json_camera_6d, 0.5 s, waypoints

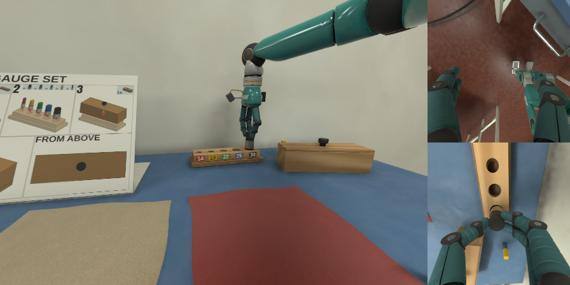R 122 -34 569, 0 96 27, -20 -26 94, 18, tips 0 -23 145, 12 11 146, -12 12 146. L -392 197 -176, 0 97 25, 70 -18 70, 126, tips 0 75 145, 12 -74 147, -12 -74 147. Base. Head -46 14. Camera 1063, 0 -97 -25
{"right": {"position": [0.122, -0.034, 0.569], "rotation": [-0.980, 0.056, -0.191, -0.199, -0.264, 0.944], "gripper": 0.018, "thumb": [0.000, -0.023, 0.145], "index": [0.012, 0.011, 0.146], "middle": [-0.012, 0.012, 0.146]}, "left": {"position": [-0.392, 0.197, -0.176], "rotation": [-0.718, -0.173, 0.674, 0.696, -0.178, 0.696], "gripper": 0.126, "thumb": [0.000, 0.075, 0.145], "index": [0.012, -0.074, 0.147], "middle": [-0.012, -0.074, 0.147]}, "base": [0.000, 0.000, 0.000], "head": [-0.801, 0.251]}

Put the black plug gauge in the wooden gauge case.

{"right": {"position": [0.122, -0.025, 0.570], "rotation": [-0.980, 0.056, -0.191, -0.199, -0.264, 0.944], "gripper": 0.003, "thumb": [0.000, -0.005, 0.138], "index": [0.012, -0.001, 0.140], "middle": [-0.012, -0.002, 0.140]}, "left": {"position": [-0.392, 0.197, -0.177], "rotation": [-0.718, -0.173, 0.674, 0.696, -0.178, 0.695], "gripper": 0.126, "thumb": [0.000, 0.075, 0.145], "index": [0.012, -0.074, 0.147], "middle": [-0.012, -0.074, 0.147]}, "base": [0.000, 0.000, 0.000], "head": [-0.800, 0.251]}
